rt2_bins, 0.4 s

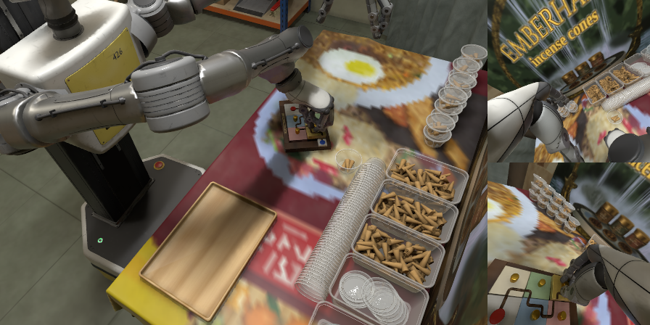R 590 191 53, 4 0 -100, 99 11 4, 2, tips 17 40 134, 27 59 136, 7 56 135, -11 47 60. L 625 231 324, 0 0 -100, -100 0 0, 104, tips 9 10 133, 25 -112 135, 7 -113 135, -11 -113 131. Camera 772 -470 754, -33 53 -78, 89 45 -8

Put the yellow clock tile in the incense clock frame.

0 128 128 125 128 128 128 255 128 128 128 128 128 128 128 128 128 128 128 128 128 128 128 128 128 128 0 128 128 128 128 128 128 128 128 128 128 128 128
